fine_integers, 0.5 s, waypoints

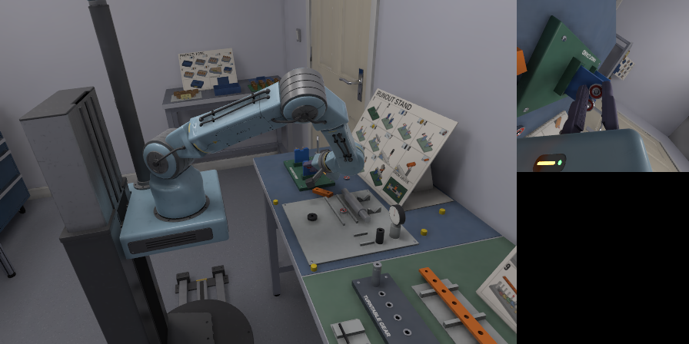R 491 103 79, -40 81 -43, -71 3 71, 21. Base. Camera 165 -891 611, 13 88 -46, 98 -19 -8
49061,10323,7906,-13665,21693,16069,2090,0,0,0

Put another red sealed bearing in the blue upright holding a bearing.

49019,11373,7677,-13657,21667,16086,1000,0,4,-1
